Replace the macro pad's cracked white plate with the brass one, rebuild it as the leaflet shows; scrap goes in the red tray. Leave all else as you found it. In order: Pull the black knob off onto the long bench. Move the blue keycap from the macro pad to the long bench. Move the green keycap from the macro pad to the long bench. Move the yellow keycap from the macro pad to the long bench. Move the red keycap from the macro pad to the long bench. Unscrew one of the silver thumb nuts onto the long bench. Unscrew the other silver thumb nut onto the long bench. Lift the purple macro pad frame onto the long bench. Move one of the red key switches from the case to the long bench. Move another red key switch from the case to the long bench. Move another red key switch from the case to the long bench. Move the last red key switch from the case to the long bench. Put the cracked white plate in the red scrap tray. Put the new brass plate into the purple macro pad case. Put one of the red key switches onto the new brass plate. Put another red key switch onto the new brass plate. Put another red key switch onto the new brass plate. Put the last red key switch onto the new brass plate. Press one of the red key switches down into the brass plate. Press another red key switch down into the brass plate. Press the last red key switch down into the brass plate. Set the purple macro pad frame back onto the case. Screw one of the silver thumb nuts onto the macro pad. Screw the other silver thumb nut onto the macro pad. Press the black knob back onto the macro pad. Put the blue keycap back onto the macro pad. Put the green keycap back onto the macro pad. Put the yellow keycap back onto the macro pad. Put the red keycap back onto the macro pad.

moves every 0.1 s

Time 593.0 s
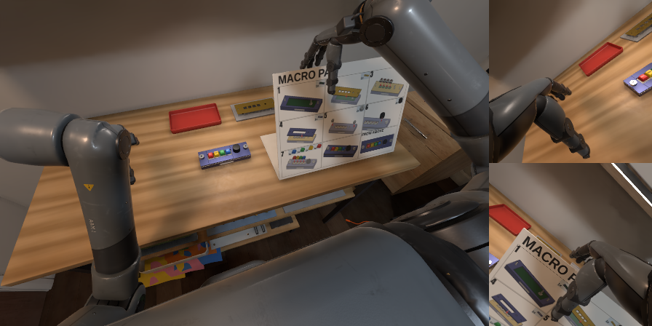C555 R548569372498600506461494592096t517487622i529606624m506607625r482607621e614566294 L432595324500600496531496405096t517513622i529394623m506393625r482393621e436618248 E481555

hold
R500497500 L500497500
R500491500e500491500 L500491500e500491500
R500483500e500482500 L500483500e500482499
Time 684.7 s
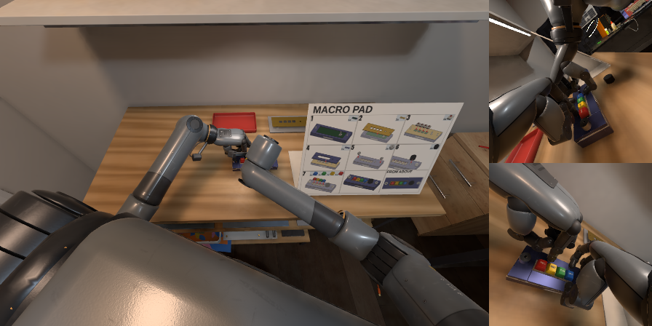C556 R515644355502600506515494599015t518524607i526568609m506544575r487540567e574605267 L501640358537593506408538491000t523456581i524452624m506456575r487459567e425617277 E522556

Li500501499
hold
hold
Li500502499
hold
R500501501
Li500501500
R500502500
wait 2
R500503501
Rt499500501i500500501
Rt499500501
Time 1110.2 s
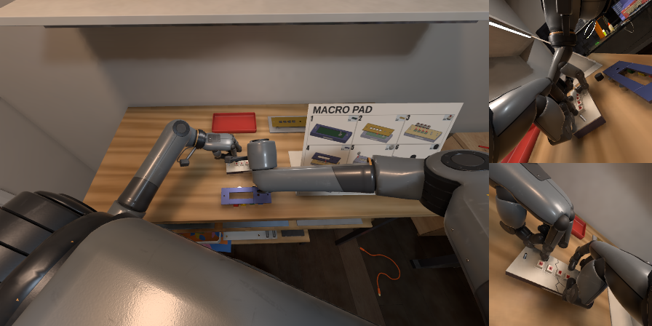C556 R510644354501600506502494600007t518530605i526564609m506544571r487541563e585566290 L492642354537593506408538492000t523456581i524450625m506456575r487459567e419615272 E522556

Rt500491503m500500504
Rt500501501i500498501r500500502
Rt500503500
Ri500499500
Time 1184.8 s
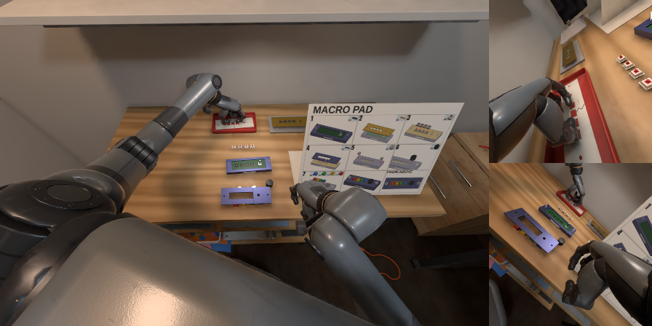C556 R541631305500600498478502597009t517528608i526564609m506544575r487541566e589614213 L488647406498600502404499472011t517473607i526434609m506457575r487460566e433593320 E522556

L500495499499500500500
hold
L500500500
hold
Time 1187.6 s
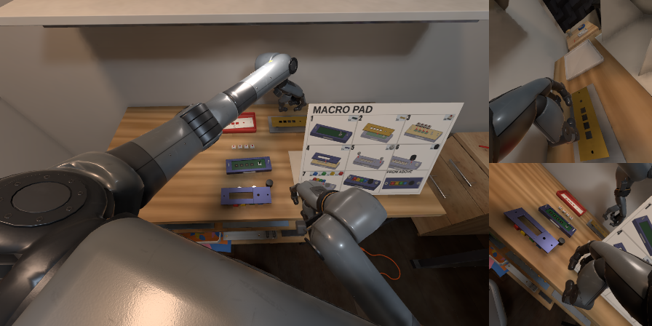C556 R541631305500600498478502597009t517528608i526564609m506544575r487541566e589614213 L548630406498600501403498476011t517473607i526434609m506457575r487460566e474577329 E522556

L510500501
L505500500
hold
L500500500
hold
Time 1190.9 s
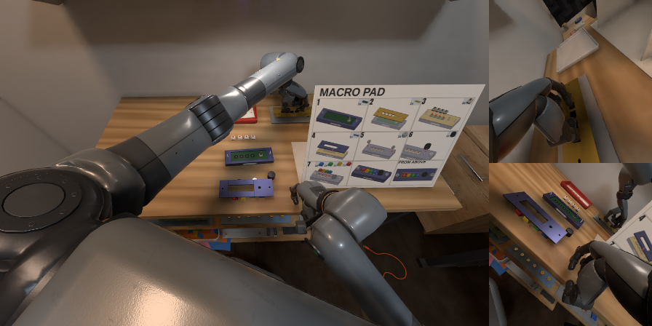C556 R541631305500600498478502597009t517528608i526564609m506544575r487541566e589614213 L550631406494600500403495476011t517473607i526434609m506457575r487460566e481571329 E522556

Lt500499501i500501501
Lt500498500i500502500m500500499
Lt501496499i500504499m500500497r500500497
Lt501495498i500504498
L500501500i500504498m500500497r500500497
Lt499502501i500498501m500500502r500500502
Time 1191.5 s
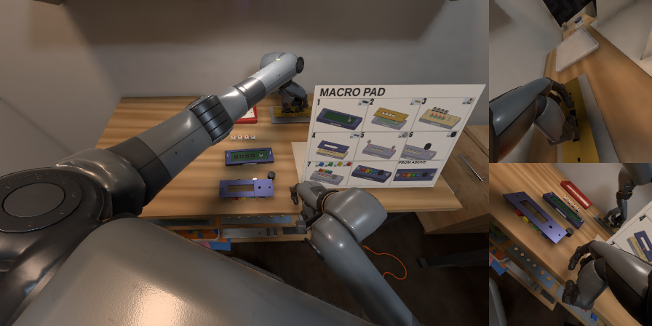C556 R541631305500600498478502597009t517528608i526564609m506544575r487541566e589614213 L550631406494600500403494476005t518469606i525438607m506457572r487460564e481571329 E522556

Li500497502r500500503
Lt499505502
Lt499504502
Li500498501
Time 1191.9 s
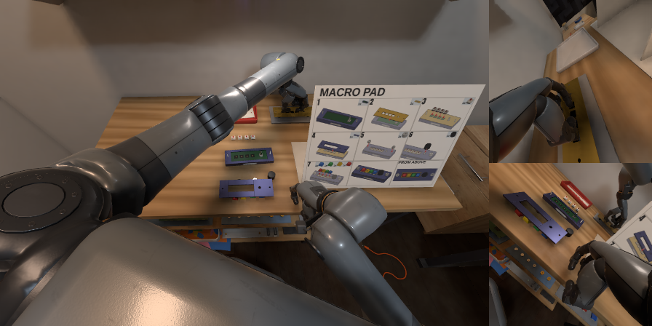C556 R541631305500600498478502597009t517528608i526564609m506544575r487541566e589614213 L550631406494600500403494476010t517472607i526436609m506457574r487460567e481571329 E522556

hold
hold
L499501500
L499500500t500502501i500499500
L499500500500500499500
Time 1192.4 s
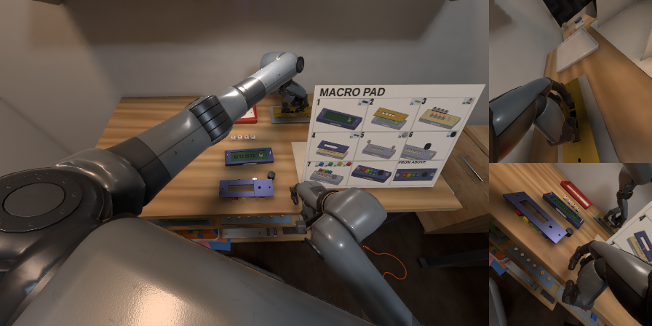C556 R541631305500600498478502597009t517528608i526564609m506544575r487541566e589614213 L550631406494600500403494476011t517473608i526435609m506457574r487460567e480571329 E522556

L498500500
L497501500t500501501i500501500
L498501500t500499500
L499501500
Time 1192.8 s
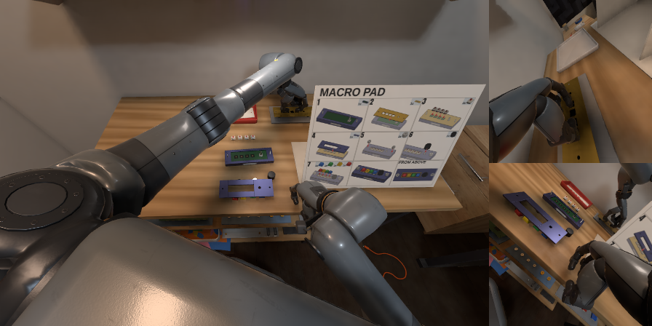C556 R541631305500600498478502597009t517528608i526564609m506544575r487541566e589614213 L549631406495600500403495476011t517473608i526435609m506457574r487460567e478573329 E522556

Lt500498499
hold
L500501500
hold
Lt500499500
hold
hold
Li500500499
L500501500
hold
L500501500
hold
Li500500501
L499502500
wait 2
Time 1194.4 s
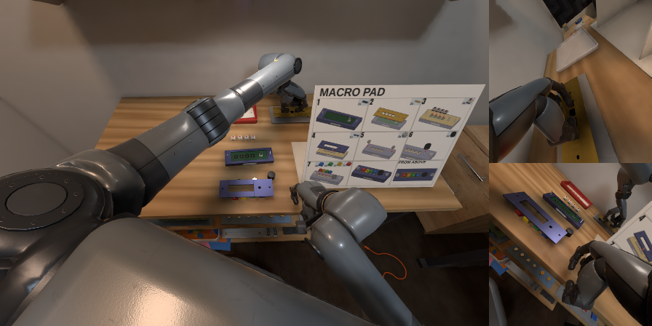C556 R541631305500600498478502597009t517528608i526564609m506544575r487541566e589614213 L549631406495600500403495476009t517471608i526436609m506457574r487460567e478573329 E522556

L500501500
Lt500501500
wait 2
Lt500496500i500505500
hold
L499502500t500496500i500499500
L499502500t500499499i500502499
Lt501497498i500504498m500500498r500500498
Lt500498498m500500497r500500497
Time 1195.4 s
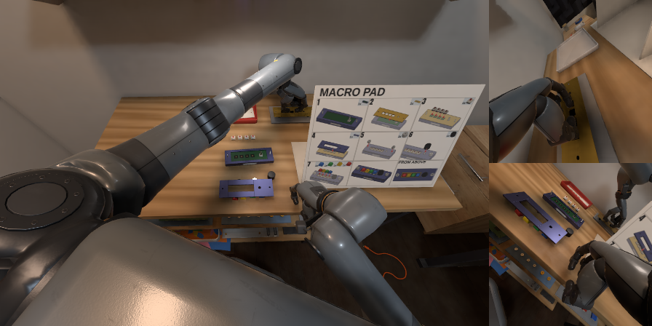C556 R541631305500600498478502597009t517528608i526564609m506544575r487541566e589614213 L549631406495600500403495476007t517470608i525437609m506457574r487460566e478573330 E522556

hold
Lm500500497r500500497
Lt501496499
L500500500500500500500m500500498r500499498
L499500500
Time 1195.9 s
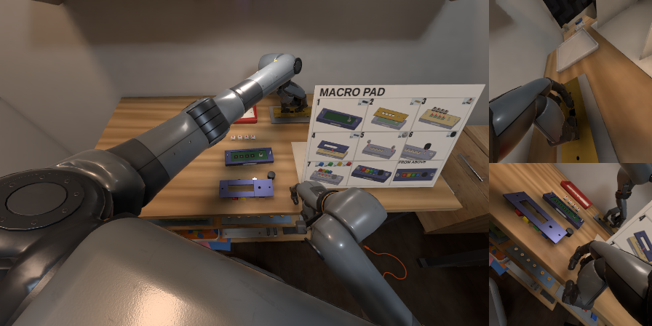C556 R541631305500600498478502597009t517528608i526564609m506544575r487541566e589614213 L549631406496600500403496476007t517471608i525437609m506456570r487459562e478573329 E522556

hold
L499499500
L499498500
hold
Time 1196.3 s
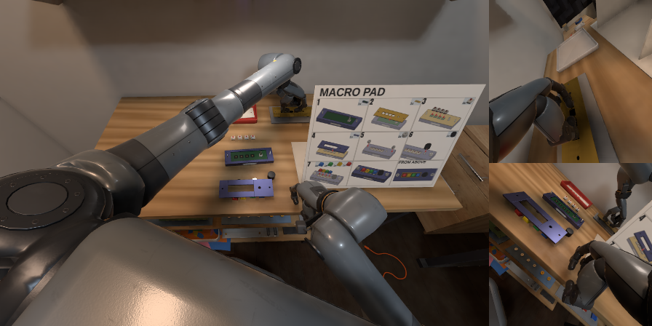C556 R541631305500600498478502597009t517528608i526564609m506544575r487541566e589614213 L549631406495600500403495476007t517471608i525437609m506457569r487459561e477574329 E522556

L500497500
L501496499
L501496499
L500497500
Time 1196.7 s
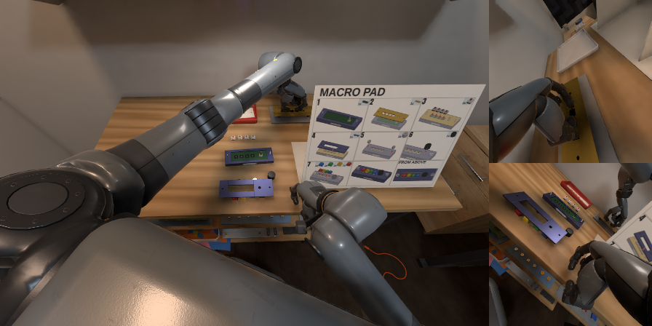C556 R541631305500600498478502597009t517528608i526564609m506544575r487541566e589614213 L549630405495600500403495476007t517471608i525437609m506457569r487459561e477574330 E522556

L500497500
L500497500
L500497500
L500496500
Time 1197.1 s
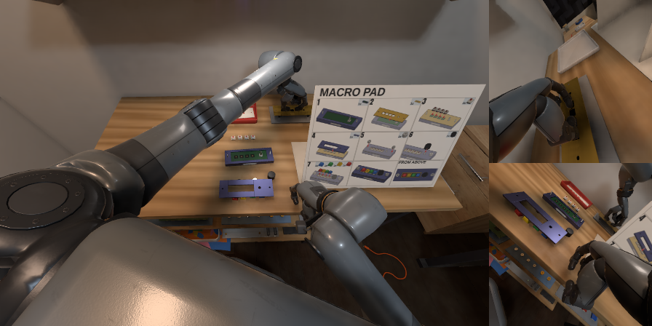C556 R541631305500600498478502597009t517528608i526564609m506544575r487541566e589614213 L549629406495600500403496476007t517471608i525437609m506457569r487459561e477574330 E522556

hold
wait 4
L499499500
hold
hold
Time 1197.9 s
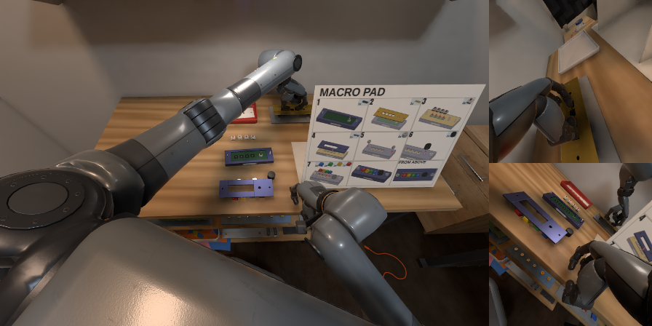C556 R541631305500600498478502597009t517528608i526564609m506544575r487541566e589614213 L549629406495600500403496476007t517471608i525437609m506457569r487459561e476574330 E522556

hold
R500498500 L500497500
R500491500e500491500 L500491500e500491500
R500482500e500482500 L500482500e500482500
R500476499e500478500 L500475500e499478500
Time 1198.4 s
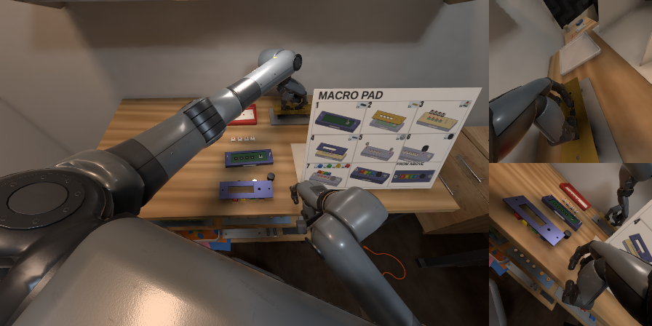C556 R541631305500600498478502597009t517528608i526564609m506544575r487541566e589614213 L549628406495600500403496476007t517471608i525437609m506457569r487459561e476574330 E522556

R500476499e500479502 L500475499e498480500
R500478500e500480501 L500477500e499480500
R500483500e500480498 L500483500e501480499
R500492500e500486497 Le502487499
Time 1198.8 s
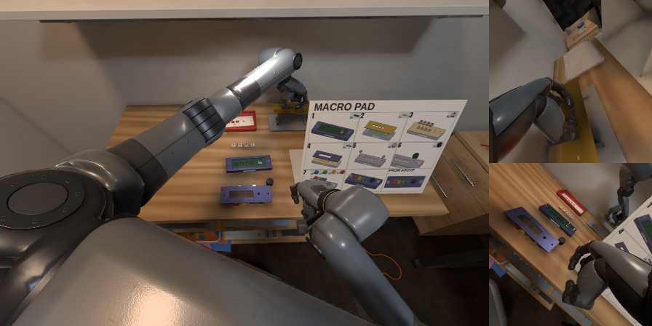C556 R541630305500600498478502597009t517528608i526564609m506544575r487541566e589613213 L549627406495600500403496476007t517471608i525437609m506457569r487459561e476573330 E522556

hold
hold
hold
hold
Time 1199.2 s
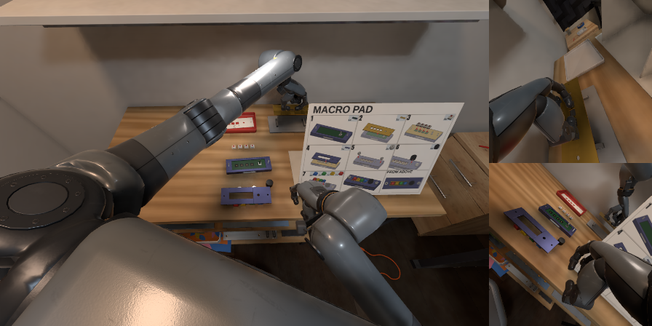C556 R541631305500600498478502597009t517528608i526564609m506544575r487541566e589614213 L549629406495600500403496476007t517471608i525437609m506457569r487459561e476574330 E522556

L496498499
L492499497
L486501496
L483501495
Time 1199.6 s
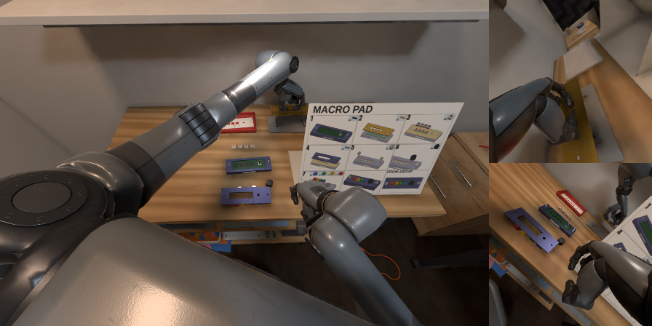C556 R541631305500600498478502597009t517528608i526564609m506544575r487541566e589614213 L546629405495600500403496476007t517471608i525437609m506457569r487459561e471578330 E522556

L481501495
L482501495
L482501495
L482501496
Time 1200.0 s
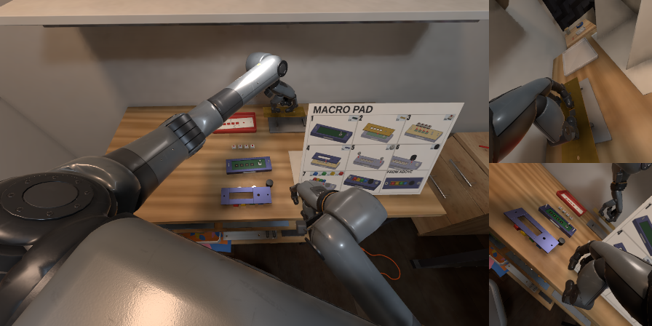C556 R541631305500600498478502597009t517528608i526564609m506544575r487541566e589614213 L539629403495600501403496476007t517471608i525437609m506457569r487459561e462584329 E522556

L482501497
L482502496
L482502495
L482501495
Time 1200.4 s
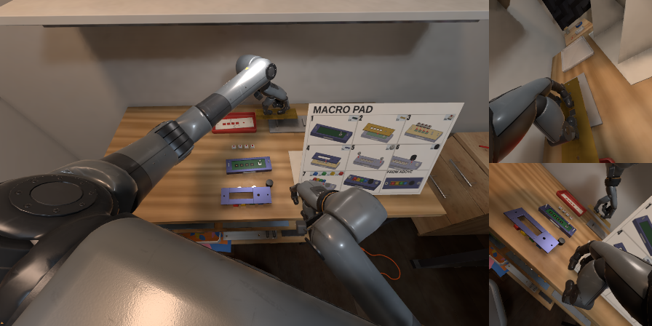C556 R541631305500600498478502597009t517528608i526564609m506544575r487541566e589614213 L530630401495600500403496476007t517471608i525437609m506457569r487459561e455588327 E522556

L481500496
L481501495
L482501493
L483501492
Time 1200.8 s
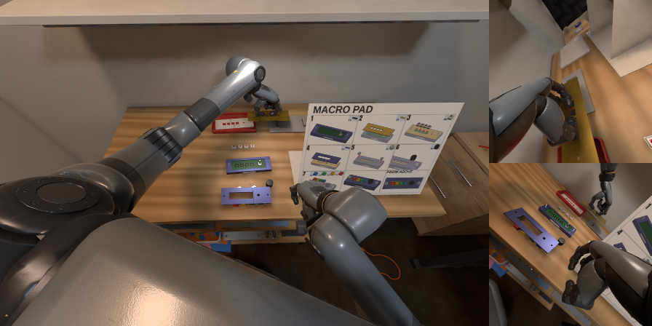C556 R541631305500600498478502597009t517528608i526564609m506544575r487541566e589614213 L523631399495600500403496476007t517471608i525437609m506457569r487459561e447591324 E522556

L484501491
L485501489
L486501487500499500500
L488502485
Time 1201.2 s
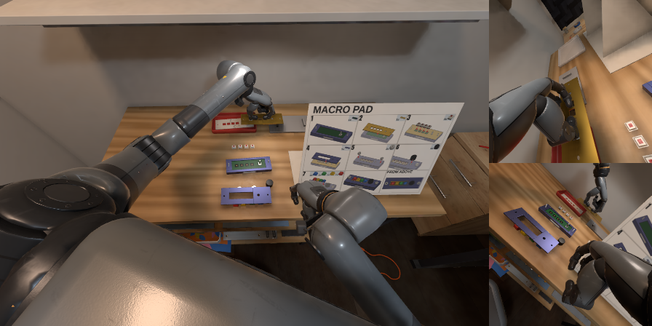C556 R541631305500600498478502597009t517528608i526564609m506544575r487541566e589614213 L516631394496600501403496475007t517471608i525437609m506457569r487459561e440594321 E522556

L490502483
L491502483499499500500
L494502482
L495502482
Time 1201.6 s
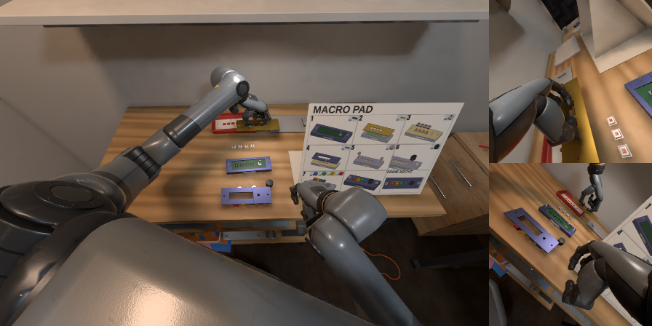C556 R541631305500600498478502597009t517528608i526564609m506544575r487541566e589614213 L512633387496600500404496474007t517471608i525437609m506457569r487459561e433598315 E522556

L495502482500499500500
L495502481
L495502481
L495502481500499500500
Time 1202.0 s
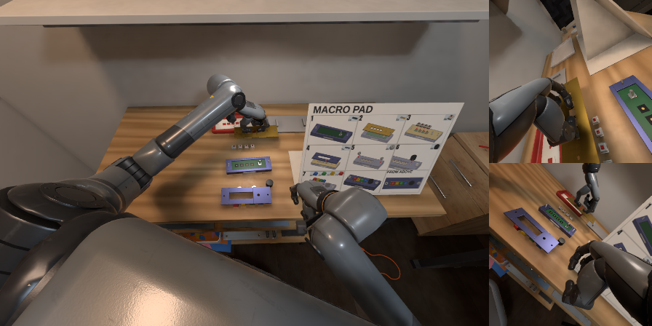C556 R541631305500600498478502597009t517528608i526564609m506544575r487541566e589614213 L510634379496600500404496473007t518471608i525437609m506457569r487459561e428601310 E522556

L495502481
L495502481
L494502482499499500500
L494503482
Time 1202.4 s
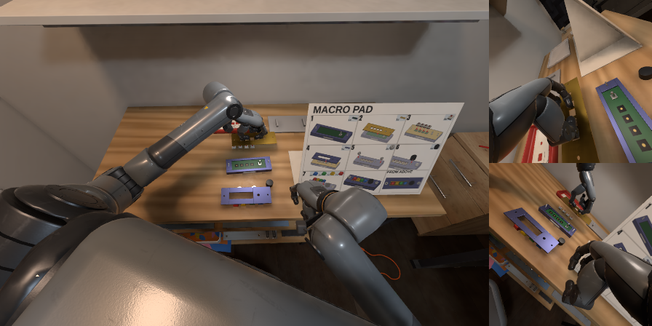C556 R541631305500600498478502597009t517528608i526564609m506544575r487541566e589614213 L507635371496600500404496471007t518471608i525437609m506457569r487459561e423603304 E522556

L495503482
L496503482
L495502483500499500500
L495502483
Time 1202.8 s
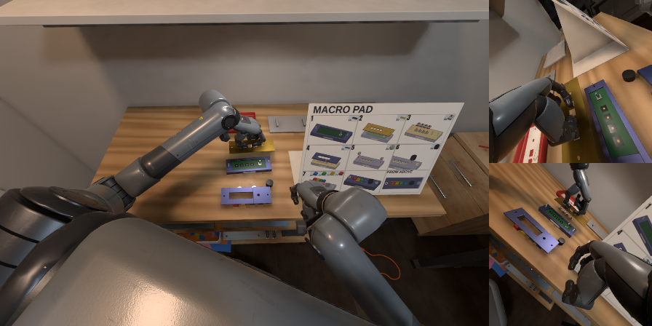C556 R541631305500600498478502597009t517528608i526564609m506544575r487541566e589614213 L506636364496600500404496471007t518471608i525437609m506457569r487459561e419605298 E522556

L496502482
L497503481
L497504481
L498504482
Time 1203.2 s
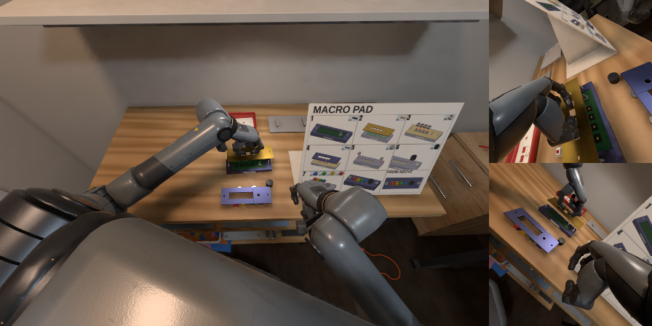C556 R541631305500600498478502597009t517528608i526564609m506544575r487541566e589614213 L504637355496600500405496470007t518471608i525437609m506457569r487459561e415606293 E522556

L498503485
L499502488
L499503493
L499504497
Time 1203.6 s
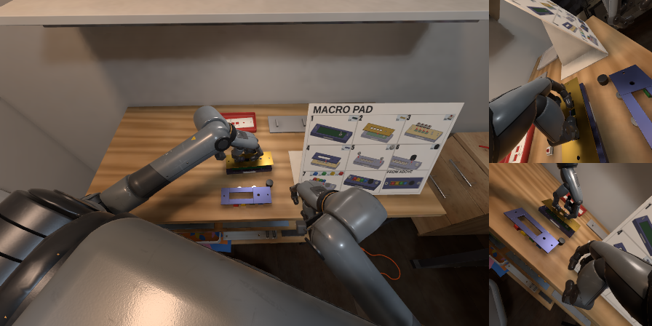C556 R541631305500600498478502597009t517528608i526564609m506544575r487541566e589614213 L503639350496600500405496470007t518471608i525437609m506457569r487459561e413607289 E522556

L500503499
hold
hold
L500499500
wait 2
L500500500
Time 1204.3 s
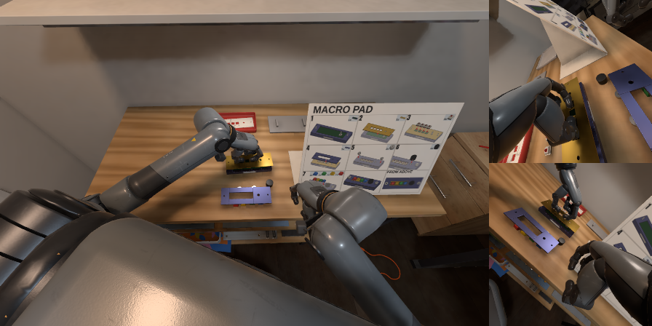C556 R541631305500600498478502597009t517528608i526564609m506544575r487541566e589614213 L503640350496600500405496470007t518471608i525437609m506457569r487459561e413607288 E522556

L499501500499500500500
hold
L499501500499500500500
L499502500
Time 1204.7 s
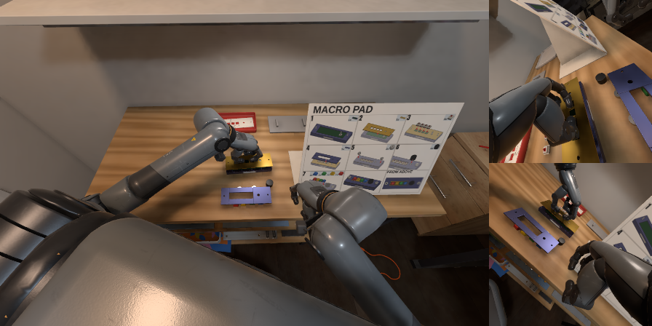C556 R541631305500600498478502597009t517528608i526564609m506544575r487541566e589614213 L503640350496600498405496470007t518471608i525437609m506457569r487459561e413607289 E522556

hold
L500501500
hold
L501501500
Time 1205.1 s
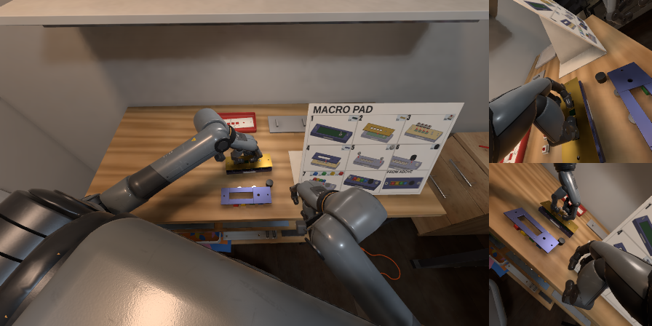C556 R541631305500600498478502597009t517528608i526564609m506544575r487541566e589614213 L503641350496600498405496470007t518471608i525437609m506457569r487459561e413607288 E522556

hold
Lt500496498
hold
hold
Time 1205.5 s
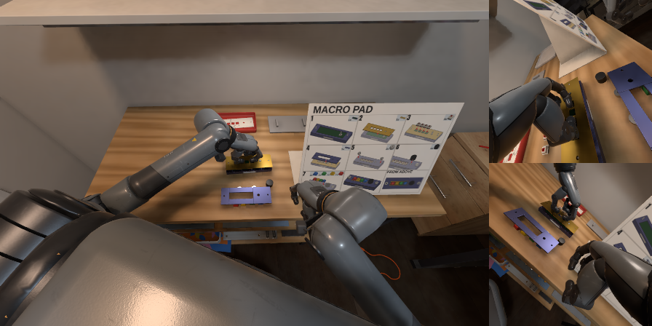C556 R541631305500600498478502597009t517528608i526564609m506544575r487541566e589614213 L503641350496600498405496470007t517470608i525437609m506457569r487459561e413607288 E522556

hold
L500499500500501500500
L500500500
hold
L500501499
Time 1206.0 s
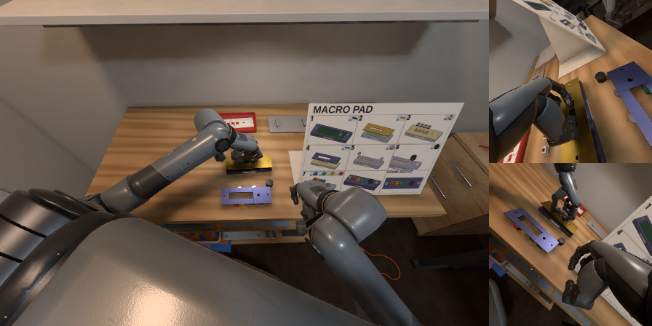C556 R541631305500600498478502597009t517528608i526564609m506544575r487541566e589614213 L503641350496600499404496471007t517470607i525437609m506457569r487459561e413607289 E522556

hold
L500501499
L500501499
L500501499
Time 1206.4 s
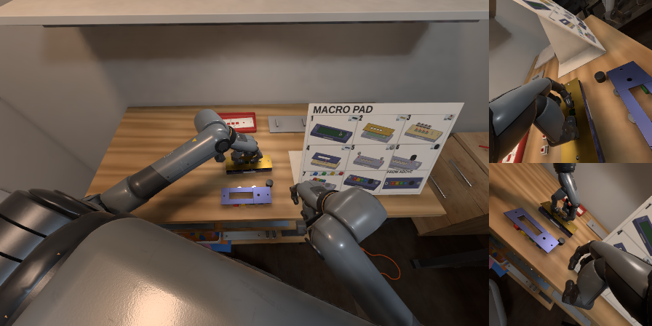C556 R541631305500600498478502597009t517528608i526564609m506544575r487541566e589614213 L503642350496600498404496471007t517470607i525437609m506457569r487459561e413607288 E522556

L500501500
L500502500
hold
L500502499
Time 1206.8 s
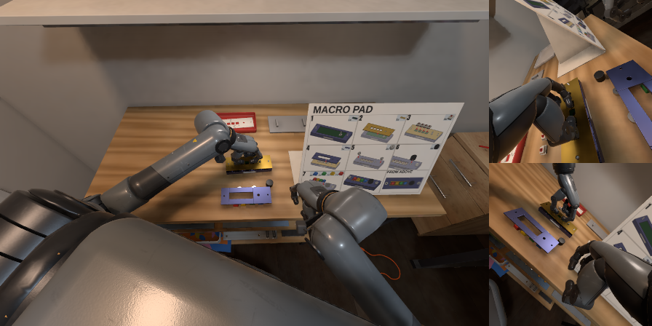C556 R541631305500600498478502597009t517528608i526564609m506544575r487541566e589614213 L503643350496600498404496471007t517470607i525437609m506457569r487459561e413607288 E522556

L500502500
L500502500
hold
L500501499
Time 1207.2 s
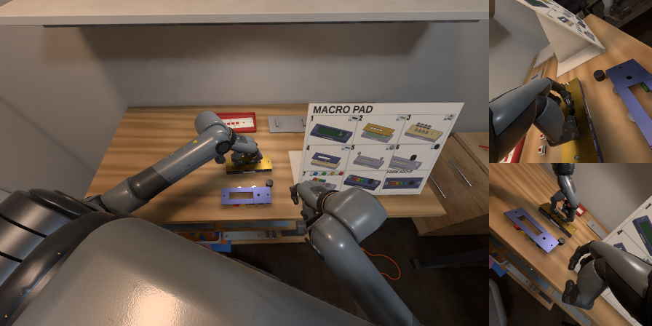C556 R541631305500600498478502597009t517528608i526564609m506544575r487541566e589614213 L503643350496600498404496471007t517470607i525437609m506457569r487459561e413607288 E522556

hold
hold
L500500500
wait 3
Lt500498499i500502499
Lt500501500i500501500
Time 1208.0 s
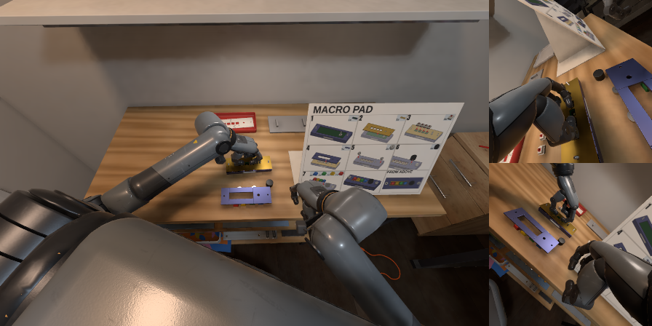C556 R541631305500600498478502597009t517528608i526564609m506544575r487541566e589614213 L503644350496600498404496471007t517470607i525437609m506457569r487459561e414607288 E522556

Li500499500
Lt500502500i500498500
Lt500502500
Lt500501500
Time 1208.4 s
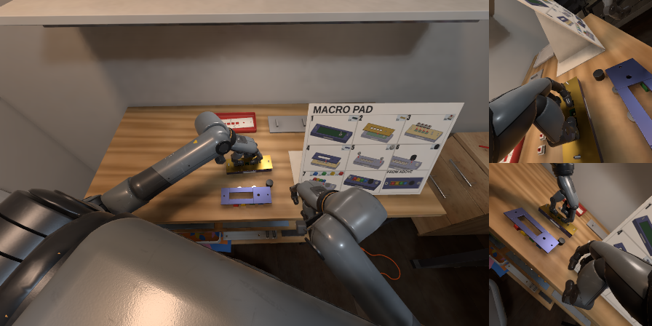C556 R541631305500600498478502597009t517528608i526564609m506544575r487541566e589614213 L503644350496600498404496471010t517472607i526436610m506457569r487459561e414607288 E522556

Li500499499
hold
L500499500i500499500
L500498500i500499500
L500497500i500499500
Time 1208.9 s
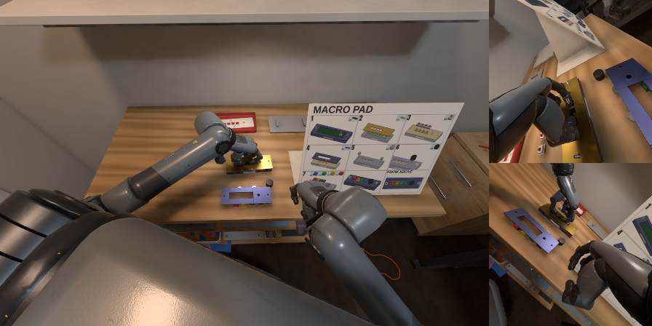C556 R541631305500600498478502597009t517528608i526564609m506544575r487541566e589614213 L503644350496600498404496471010t517472607i526435610m506457569r487459561e413607288 E522556

L501495500
L501495500
L501496500
Li500499500m500500501r500500501
